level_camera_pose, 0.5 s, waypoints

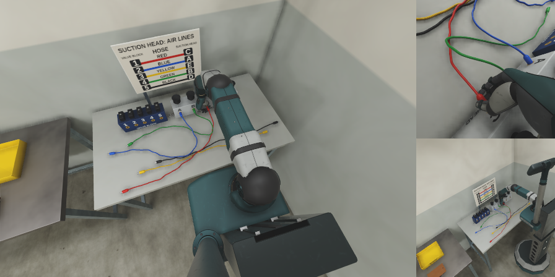R -3 871 693, 54 80 27, -71 60 -37, 11, tips 17 35 124, 25 62 125, 6 59 126. Base. Head -15 62. Camera 928, 0 88 47, 100 0 0
R499718423554580527429560463011t500500500i500500500m500500500 B500500500 E500500

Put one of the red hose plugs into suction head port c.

R499718424554580528429560463000t499528487i497486495m499485493
